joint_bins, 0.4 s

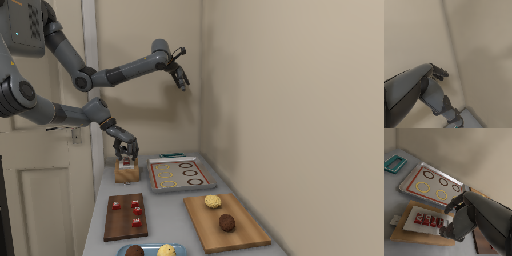R joints 18 8 -77 80 -17 -76 99, 409 84 86, -2 5 -100, 98 -22 -3, 19, tips 17 23 123, 26 72 125, 6 44 74, -13 40 66. L joints 25 11 -11 87 -31 -90 96, 658 323 353, 41 7 -91, -17 -97 -15, 96, tips 17 13 122, 29 -106 123, 6 -107 125, -18 -107 121. Torso joints 945. Camera 548 -963 418, 11 97 -20, 99 -11 1

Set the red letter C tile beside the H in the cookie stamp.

130 195 124 187 125 176 94 49 128 128 128 128 128 128 128 128 128 128 128 129 128 128 128 128 128 128 128 255 128 128 128 128 128 128 128 128 128 128 128 128 128
